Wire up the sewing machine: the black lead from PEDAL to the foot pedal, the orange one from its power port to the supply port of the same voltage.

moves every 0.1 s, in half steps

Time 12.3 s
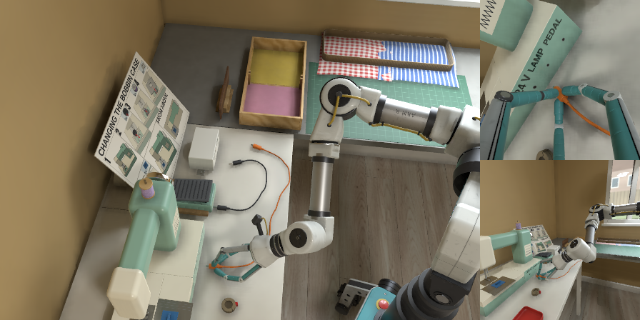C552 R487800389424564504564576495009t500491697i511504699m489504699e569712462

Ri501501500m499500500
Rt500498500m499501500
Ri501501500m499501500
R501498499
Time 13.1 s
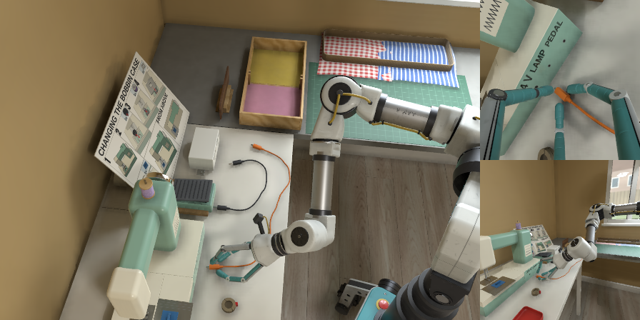C552 R488799390424564504564576495026t500481699i518509699m483509699e569711463

R531464495t500490501i507505500m492505500
R541462494
R538470494
R526480495503500500500
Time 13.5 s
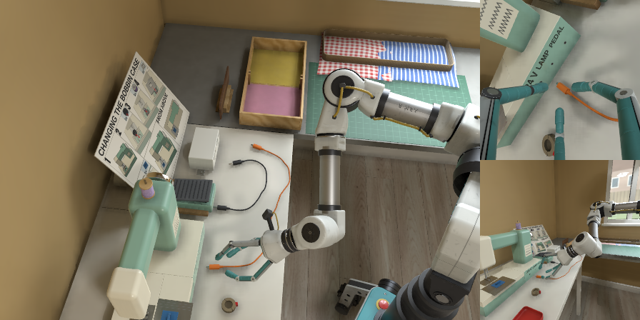C552 R494793389424564504564577495044t500472700i525514699m475514699e570707465

hold
hold
R500498497500500500500
hold
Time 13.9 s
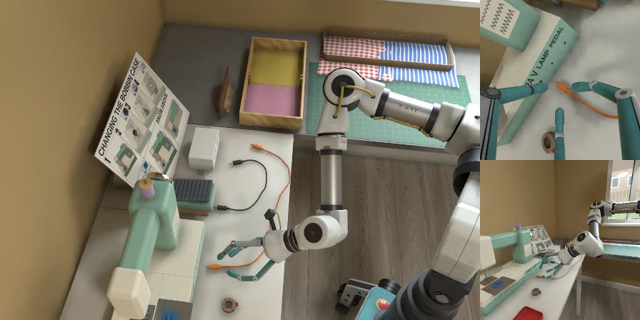C552 R495792389424564504564577496044t500472700i525514699m475514699e570706464

R501496501
R501482516
R503466535
R507454565
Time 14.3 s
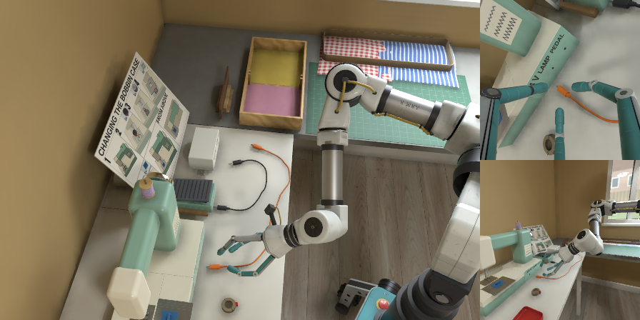C552 R495789392423564504564577496044t500472700i525514699m475514699e572704467

R513454590
R515462607500498500500
R517472614e575464594
R516488616e579474590
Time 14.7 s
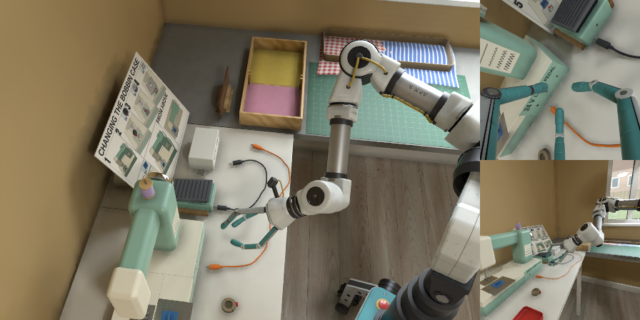C552 R498783410423564503564577496044t500472700i525514699m475514699e582698481

R515500618
R512516615500498500500e588522587
R507528609e588550585
R502538592e573558566
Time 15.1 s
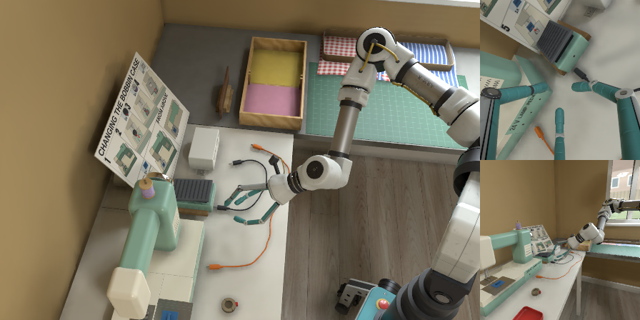C552 R500786429423564502564577497045t500472700i525514699m475514699e596699495

R498538571e558560547
R497530544e540550531
R498524524e528546521
Re517530512
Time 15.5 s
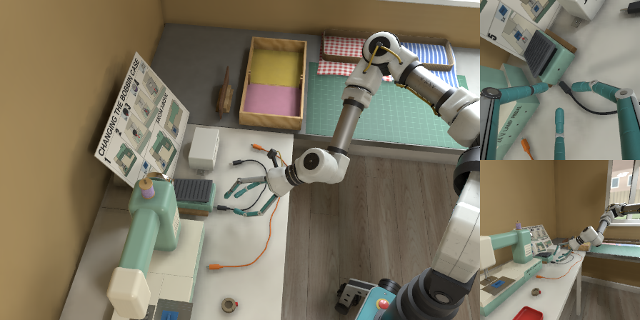C552 R499792437423564502564577497045t500472700i525514699m475514699e603708501

R497506503
hold
hold
hold
hold
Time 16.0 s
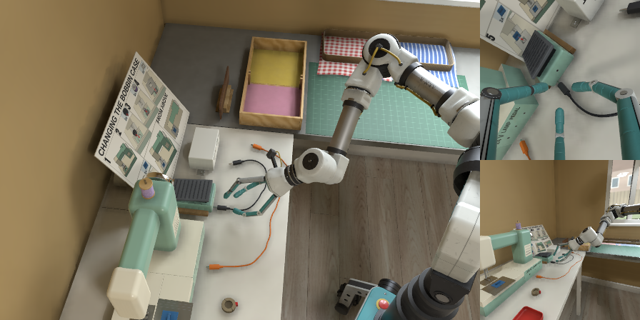C552 R499792438423564502564577497045t500472700i525514699m475514699e604709502

R495510494t500503500i498499500m502500500
R487522493501502499500t500508500i494496500m506497500
R473532495t500512500i490494500m510495500
R465532498t500505500i491495500m510494500
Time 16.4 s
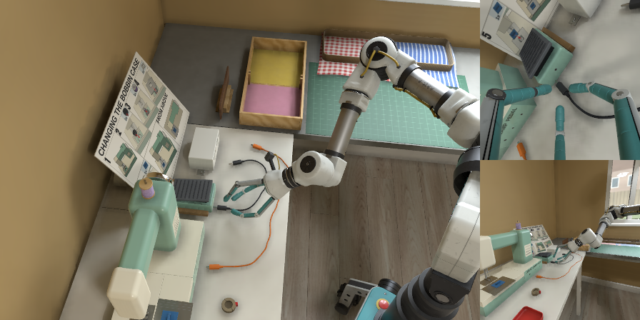C552 R497795437424565503564576496029t500480700i519510699m481511699e602712500

R463528502t500504500i496498500m504498500
R472526499
R482522498t500507498i494497498m505497498
R492516497t500501500i499500500m501499500
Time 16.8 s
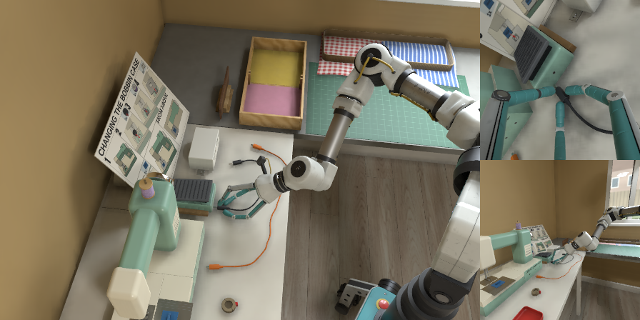C552 R492800438424565503565576496017t500486699i513507699m486508699e599715498

Rt500502499i497498499m502498499
R500504497t500498501i502501501m499501501
Ri502502502m499502502
Rt500501501m497503502
Rt500501500i499501501m500502501
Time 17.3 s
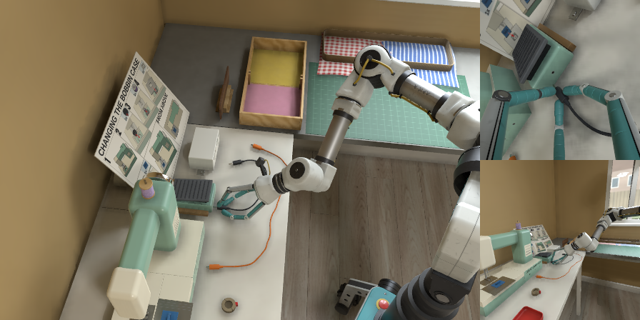C552 R492801438424564503564576496014t500487700i512505699m488505699e599716498

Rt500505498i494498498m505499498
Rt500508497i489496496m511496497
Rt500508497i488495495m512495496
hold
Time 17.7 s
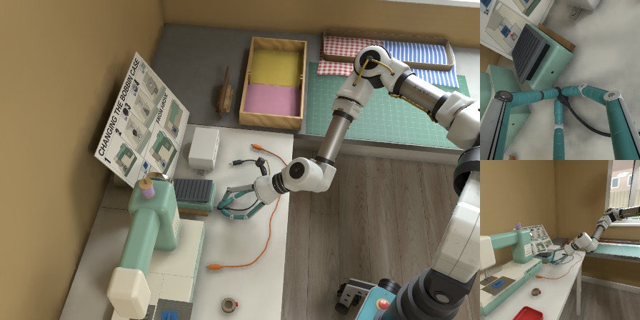C552 R492802438424565503564576496009t500491698i510504698m489504698e599716498

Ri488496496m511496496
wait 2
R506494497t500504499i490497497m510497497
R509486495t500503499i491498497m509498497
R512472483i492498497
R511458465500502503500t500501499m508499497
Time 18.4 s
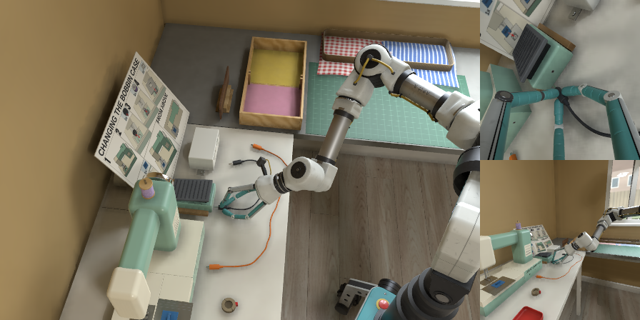C552 R493800437424565503565576496008t500491697i511504698m489504698e599715498

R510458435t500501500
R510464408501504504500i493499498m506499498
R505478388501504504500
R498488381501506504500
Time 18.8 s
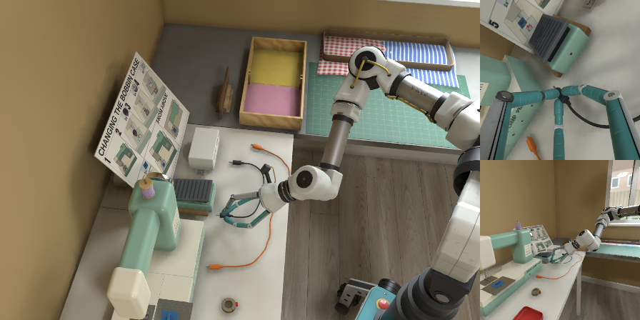C552 R494794425422563505563578495007t500492697i511503698m489504698e592714493

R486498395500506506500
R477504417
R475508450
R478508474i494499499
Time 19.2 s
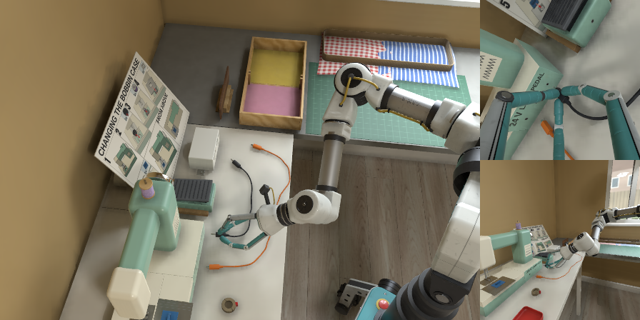C552 R490795410421561507561579494007t500492697i511503698m489504698e582719482

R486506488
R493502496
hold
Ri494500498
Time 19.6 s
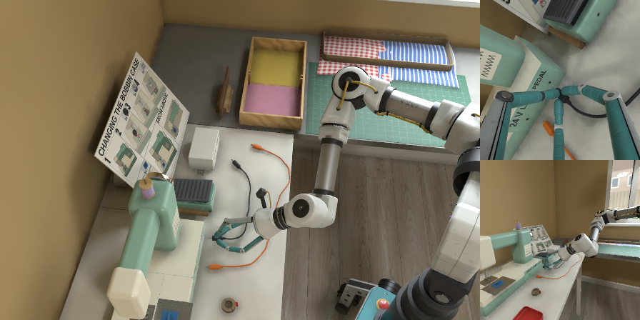C552 R489796409421561507561579494008t500492697i511503699m489504698e581720480

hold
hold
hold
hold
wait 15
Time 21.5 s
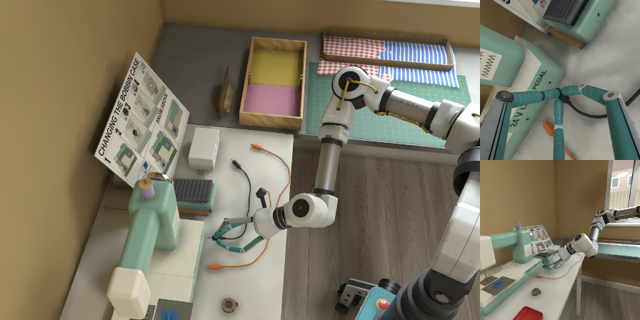C552 R489795409421561507561579494008t500492697i511503698m489504698e581720481

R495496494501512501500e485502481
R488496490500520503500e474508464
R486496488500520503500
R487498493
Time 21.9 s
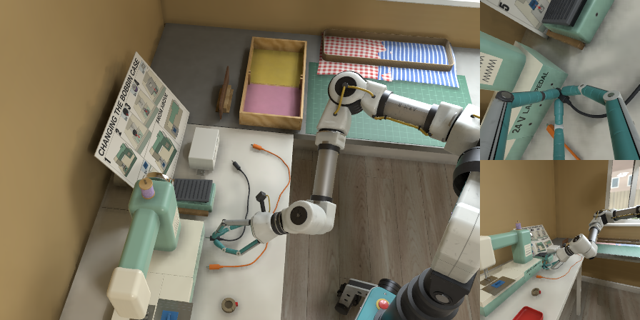C552 R487795408421560514559580488008t500492697i511503698m489504698e578720476

R490498498
R492498497
R492500497
R492500497
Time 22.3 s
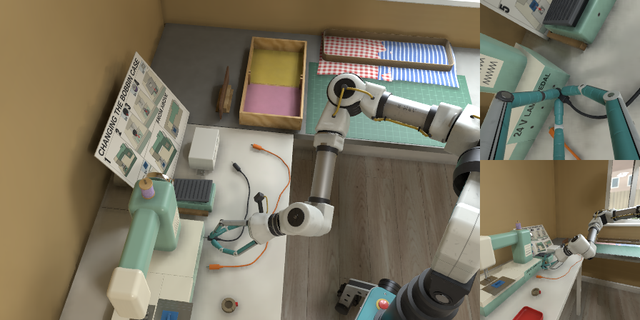C552 R485795408421560514559580488008t500492697i511503698m489504698e577720475

R492500500
R492498500
hold
hold
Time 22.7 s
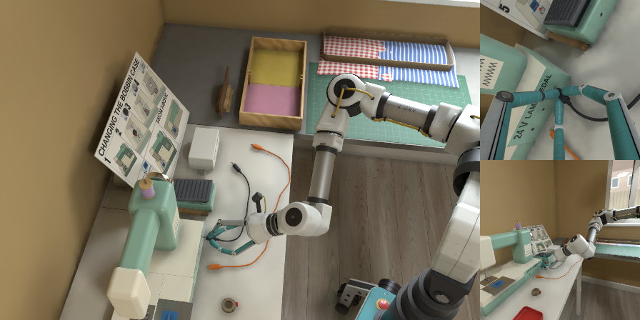C552 R484795409421560514559580488008t500492697i511504698m489504698e577721475

hold
hold
R500500500501496501500t500502499i491497497m508497498
R500502500501492504500t500507497i485493494m514494495
R499502501501492504500t500509496i482492492m517492493
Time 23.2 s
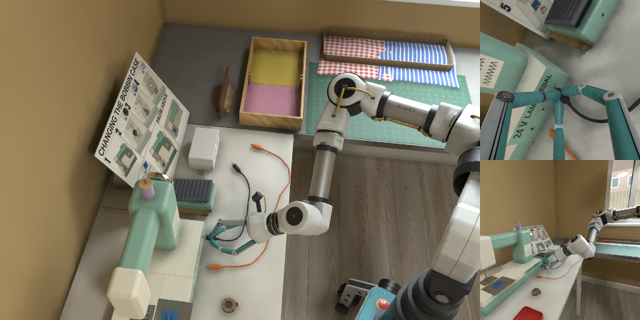C552 R484795409420559513558581490004t500496696i510503698m490503698e577721475

hold
R496500498t500505499i482493493m517493493
R494498497t500505498i482493493m517493493
R492498497t500505498
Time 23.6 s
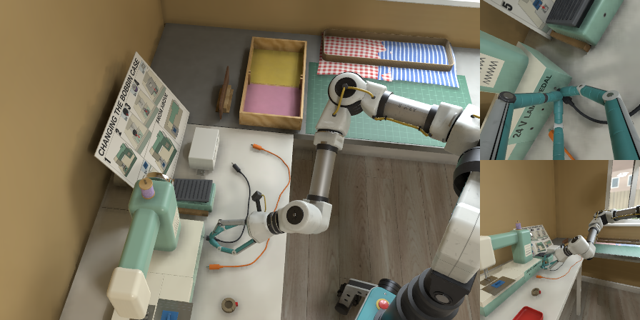C552 R484796409420559512558581491000t500498695i509501697m491502697e578721476

R490498498
R489498500t500505499
R490500501t500502500i489497496m510496496
R492500500t500496502i496501499m504500499
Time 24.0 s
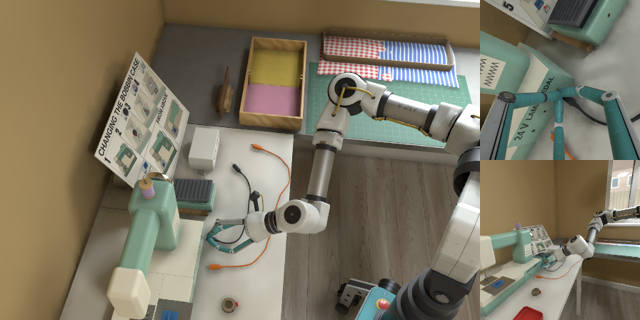C552 R482795409420558512558581490000t500497695i507501697m493502697e578721476

R492500500t500493504i500504502m499503502
R492500500t500498501i494500499m505500499
R490500498t500501499m507498498
R490498498t500497501i500504501m500502501
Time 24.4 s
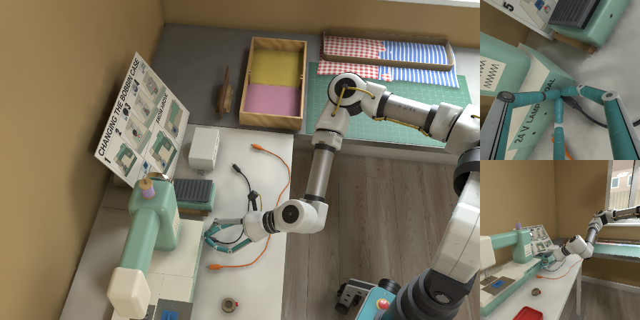C552 R481795409420558512558581490003t500494697i509502698m491503698e578721476

R489498497i500505502m500503502
R492498497m499504502
R492498497i501504502
R492500497t500496502i500504501m500502501
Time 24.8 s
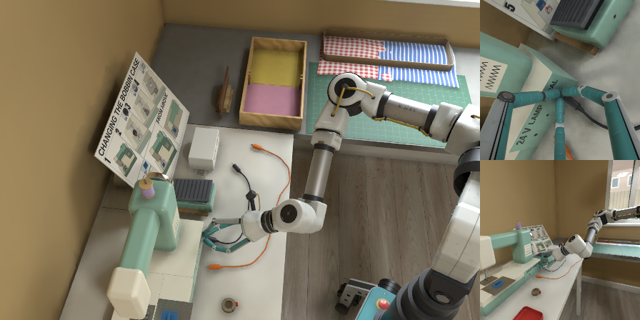C552 R480795409420558512558581490006t500494698i510505700m490506700e577720475

hold
Rt500493503
Rt500492503
Rt500491503i499503500m501500499
Rt500490504
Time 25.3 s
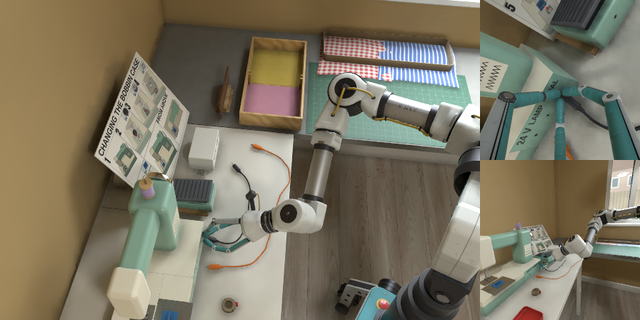C552 R480795409420558512558581490006t500494698i510505700m490506700e577720475

R494500497t500484504i503506500m497502499
R497498497t500476503i509510500m490506499
R507490496t500467503i515513500m486508500
R521474496t500464502i514508499m488506500
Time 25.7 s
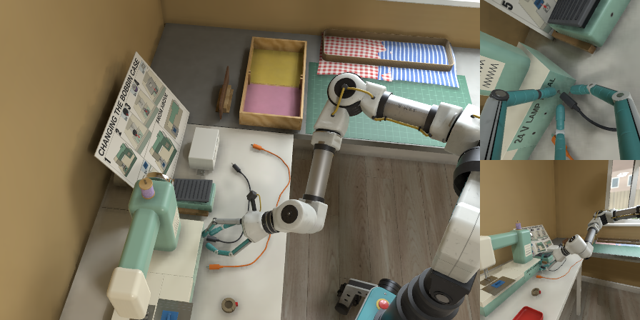C552 R481795409420559512558581490034t500483697i522516700m478513699e577721475

R534460492t500468503i507501499m494503500
R541454491t500476503i501497500
R538464491t500491502
R530478491t500512499
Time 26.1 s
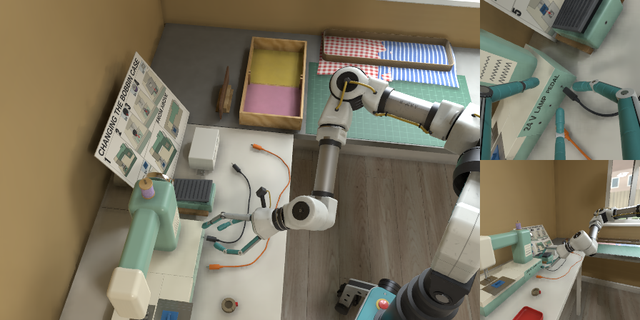C552 R487789408420558511558581491055t500457701i526515699m475515699e579717478

R514488495t500515499
Rt500511499
hold
hold
R500520500499496493500t500502500i498499500m502499500
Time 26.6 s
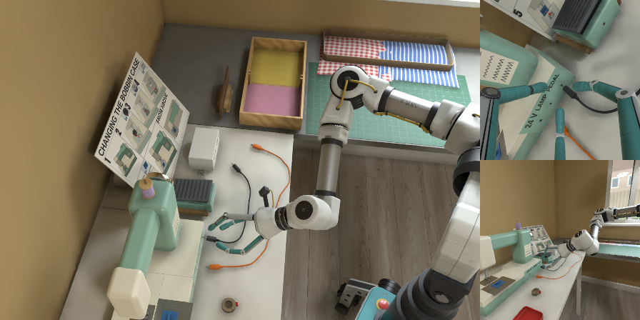C552 R488788408420558512558581490046t500471699i526515699m475515699e579717478

R498540504499492484500t500508500i493496500m506496500
R490546504499492484500t500501500i498499500m502499500
R482536504t500506499i493496498m508496498
R477526499t500504500i497498500m503498500
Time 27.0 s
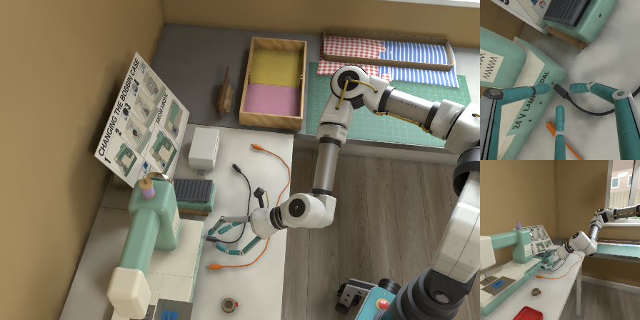C552 R487795409424564508564577492035t500476699i520512699m480512699e579717479

R480518499i497498501m503498501
R486512500t500504501i498499501m502499501
Rt500502499i497499499m503498499
Rt500507498i491495497m509495497
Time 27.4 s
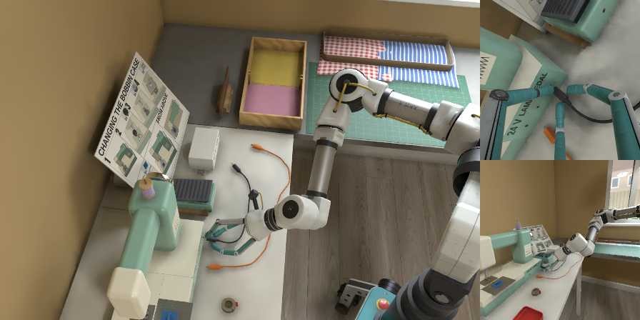C552 R484798409424564508564577492024t500482699i516509699m484509699e579719478

Rt500504500i496498500m503498500
Rt500502501m501499501
Rt500499500
Rt500503499i494497498m506497498
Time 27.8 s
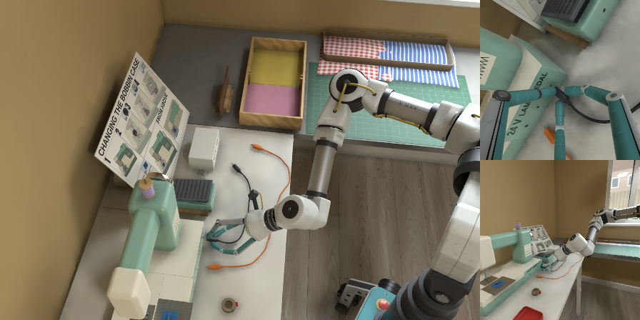C552 R484798409424564508564577492016t500485699i513508699m487507699e579719478

R500498497t500504498i494496497m506496497
Rt500507498i491495497m509495497
Rt500507498i490495497m510495497
Rt500507498i489494496m511495496
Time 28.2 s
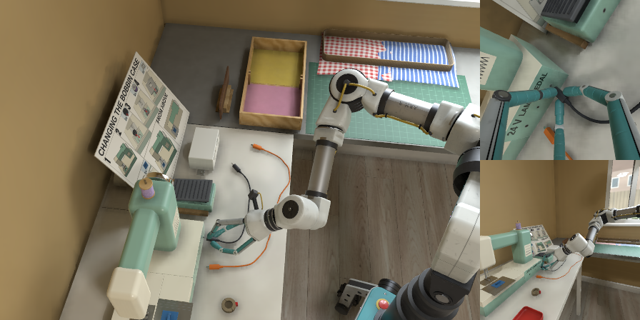C552 R484797409424564508564577492011t500489698i511506699m489505698e579719477

Ri487494495m512495495
hold
hold
R496492498499500484500t500509497i483492493m517493494
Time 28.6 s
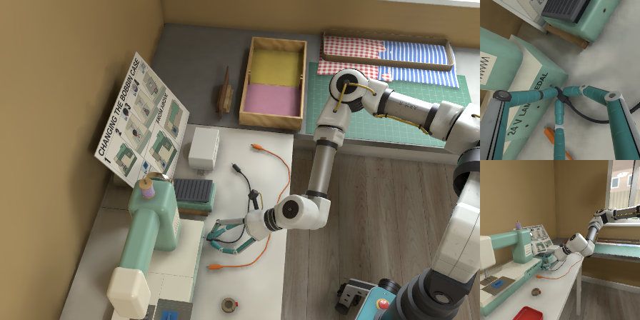C552 R484797409424564508564577492010t500489697i511506698m490505698e579719477

R492484500497498470500t500510497i481491492m518493493
R492482500497498470500t500511497i480491492m519493493
R492488500t500510497
R494496500t500508497i479490491m519492492
